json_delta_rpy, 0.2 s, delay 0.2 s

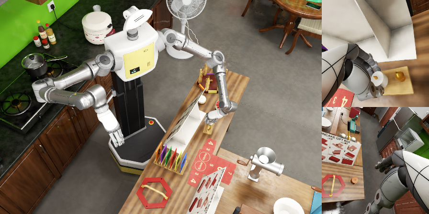R 559 -399 643, 0 0 -100, 100 0 0, 104, tips 9 -10 133, 25 112 135, 7 113 135, -11 113 131. L 493 366 48, 0 0 -100, 50 86 0, 31, tips 14 -23 134, 26 -72 135, 7 -70 136, -11 -44 71. Base. Camera 1323 -651 1898, -50 34 -80, 55 83 1

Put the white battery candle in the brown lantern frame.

{"right": {"position": {"x": -0.2, "y": 0.3, "z": 0.2}}, "left": {"position": {"x": 8.0, "y": -7.5, "z": 47.2}, "rotation": {"roll": -0.2, "pitch": -0.2, "yaw": 5.6}, "grip": 0.13, "thumb": {"thumb_x": 0.4, "thumb_y": -4.3, "thumb_z": -1.6}, "index": {"index_x": -0.8, "index_y": 1.5, "index_z": -0.6}, "middle": {"middle_x": -0.9, "middle_y": 3.5, "middle_z": -1.5}, "ring": {"ring_x": 0.0, "ring_y": -0.1, "ring_z": -1.3}}}
